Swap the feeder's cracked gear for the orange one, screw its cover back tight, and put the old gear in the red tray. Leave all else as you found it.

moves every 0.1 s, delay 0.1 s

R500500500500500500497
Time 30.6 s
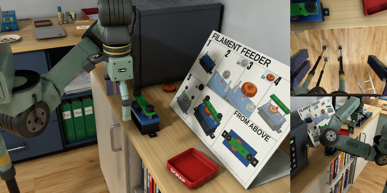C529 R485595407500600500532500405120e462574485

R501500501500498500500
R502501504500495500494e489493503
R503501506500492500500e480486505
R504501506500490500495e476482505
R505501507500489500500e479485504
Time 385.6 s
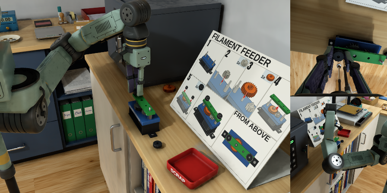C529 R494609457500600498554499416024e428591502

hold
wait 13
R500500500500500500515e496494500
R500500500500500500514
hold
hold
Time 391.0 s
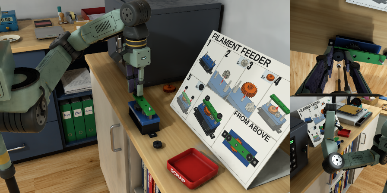C529 R494609457500600498555499417024e427590502

R500500500500485500500
R500500500500485500500
R500500500500484500500
R500500500500484501500
R500500500500484501500
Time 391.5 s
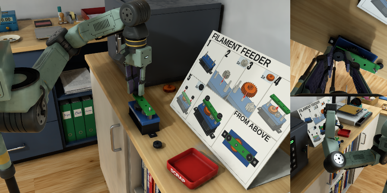C529 R494609457501600499577499436024e425586502

R500500500500485501500
R500500500500485501500
R499500500500485501500
R499500500500485501500
R499500500500485501500
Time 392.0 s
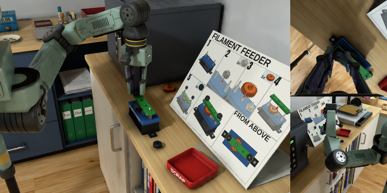C529 R494609457501600498592499460024e422582501

R500500500500484501500
R500500500500484501500
R500500500500485501500
R500500501500485501500
R500500500500485501500
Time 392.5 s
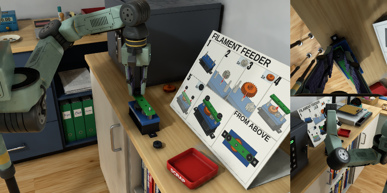C529 R494609457501600499599499488024e420579500

R500500500500486501500
R500500500500491501500
hold
hold
R500500500500500500515
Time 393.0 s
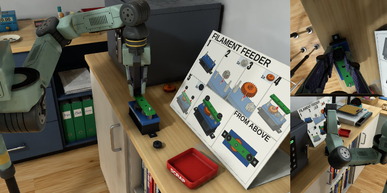C529 R494609457501600499600499505024e418576499

R500500500500500500514
hold
hold
hold
hold
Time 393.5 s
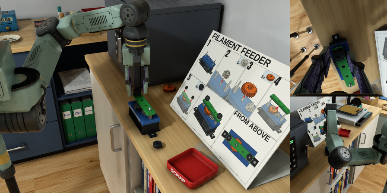C529 R494609457501600499600499505038e418576499

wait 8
R500500500500503500500
R500500500500514500500
R500500500500525499500
R500500500500530499500
R500500500500531500500
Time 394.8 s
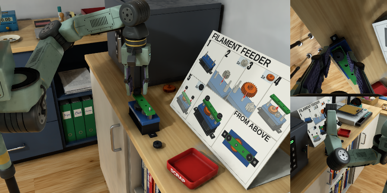C529 R494609457501600498598498480038e420579500

R500500501500531500500
R500501500500530500500
R500501500501530500500
R500500500501530499500
R500500500500528499500
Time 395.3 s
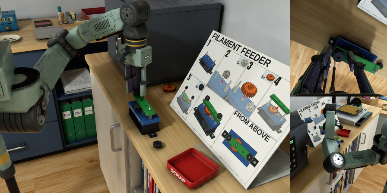C529 R494609457501600498570498429038e425588502

R500500500500517500500
hold
R500500499
hold
hold
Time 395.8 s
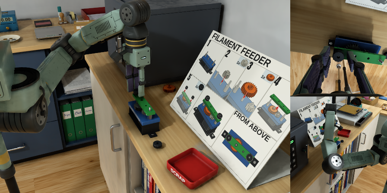C529 R494609457501600498554498416038e428591502

hold
hold
R500500500500500500462
hold
hold
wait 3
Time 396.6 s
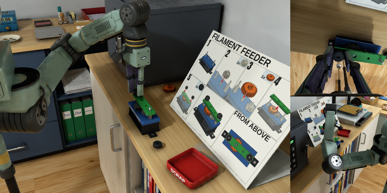C529 R494609457501600498554498416024e428591502

hold
hold
hold
hold
hold
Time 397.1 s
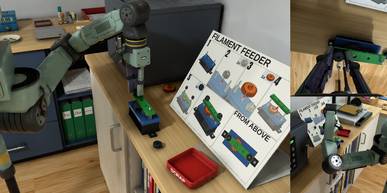C529 R494609457501600498554498416024e428591502

hold
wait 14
R500500500500497500500
R500500500500486500500
R500500500500475500500
R500500500500469501500
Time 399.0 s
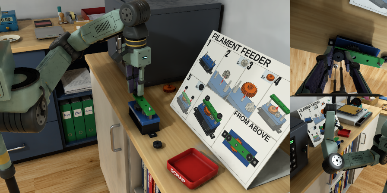C529 R494609457501600498565498424024e427590502

R500500500500468501500
R500500500500469501500
R500500500500470501500
R500500500499470501500
R500500500499469501500
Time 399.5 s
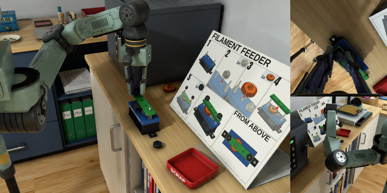C529 R494609457501600499596498473024e422583501

R500500500500469501500
R500500500500469501500
R500500500500470501500
R500500500500473501500
R500500500500484501500
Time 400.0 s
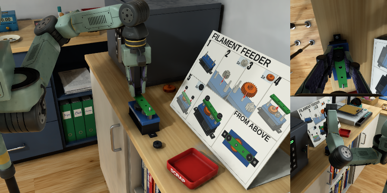C529 R494609457502600499596499529024e417575499

R500500500500494501500
hold
hold
R500500500500500500500
hold
R500499500
hold
R500500500
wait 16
R500500500500500500514
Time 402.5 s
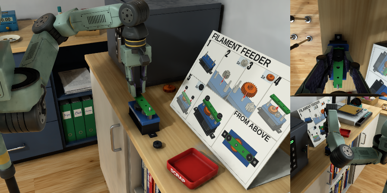C529 R494609457502600499592499539024e416572498

hold
hold
hold
hold
hold
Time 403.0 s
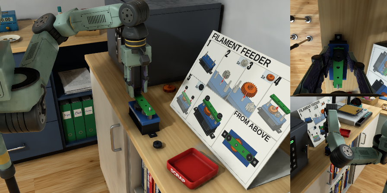C529 R494609457502600499592499539038e416572498

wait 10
R500500500499500501500
hold
R500500500500500501500
hold
R500500500
hold
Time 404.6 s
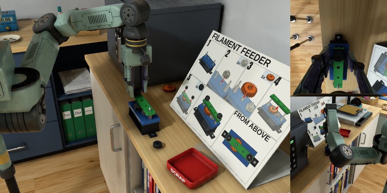C529 R494609457500600499592500539038e417572498

hold
R500500500500507500500
R500500500500519500500
R500500500500528500500
R500501500500531500500
R500501500500531499500
